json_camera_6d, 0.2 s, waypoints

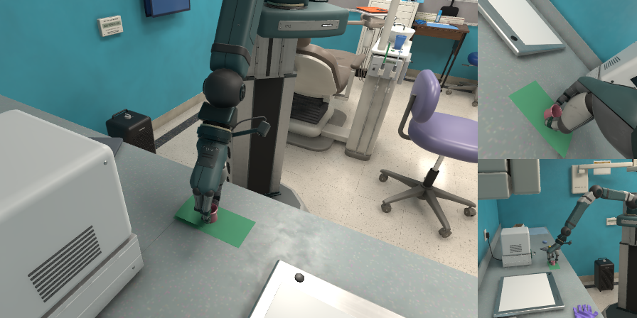R -55 102 593, -4 81 58, -31 54 -78, 13, tips 15 27 125, 16 64 126, 6 45 63. Camera 450, 4 -82 -58
{"arm": {"position": [-0.055, 0.102, 0.593], "rotation": [0.951, 0.207, -0.230, -0.307, 0.542, -0.783], "gripper": 0.013, "thumb": [0.015, 0.027, 0.125], "index": [0.016, 0.064, 0.126], "middle": [0.006, 0.045, 0.063]}}

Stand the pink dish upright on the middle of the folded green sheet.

{"arm": {"position": [-0.055, 0.090, 0.585], "rotation": [0.951, 0.206, -0.230, -0.307, 0.541, -0.783], "gripper": 0.023, "thumb": [0.015, 0.016, 0.124], "index": [0.016, 0.077, 0.126], "middle": [0.006, 0.044, 0.066]}}
